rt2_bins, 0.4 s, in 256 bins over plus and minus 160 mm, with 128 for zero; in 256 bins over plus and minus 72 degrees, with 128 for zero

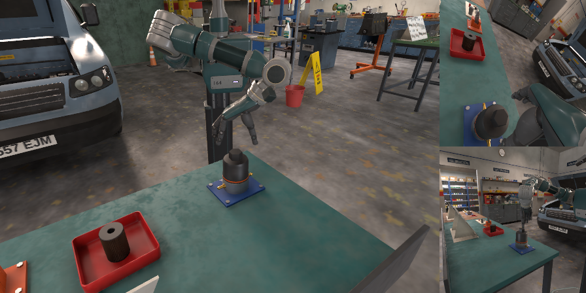R 511 -11 172, 0 0 -100, -27 -96 0, 95, tips 12 -9 123, 22 97 127, 4 104 126, -13 103 122, -28 102 104. Base. Camera 1160 -119 531, -86 8 -50, 11 99 -3

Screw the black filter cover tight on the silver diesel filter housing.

0 94 129 153 128 128 154 0 129 128 128 128 130 127 128 128 128 128 130 128 128 129 127 128 128 128
